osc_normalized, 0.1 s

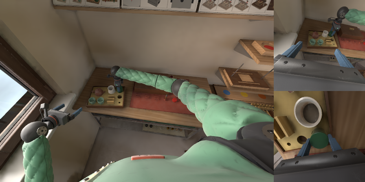R 806 -3 71, 0 1 -100, 97 -25 0, 57. L 531 296 286, 78 -37 -50, -43 -90 0, 110. Base. Head -13 52. Camera 126 -16 871, 60 -14 -79, -22 -97 0

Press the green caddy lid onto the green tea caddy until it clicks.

[-0.002, -0.001, 0.014, 0.000, 0.000, 0.000, 0.15, 0.000, 0.000, 0.000, 0.000, 0.000, 0.000, -1.00, 0.000, 0.000, 0.000, 0.000, 0.000]
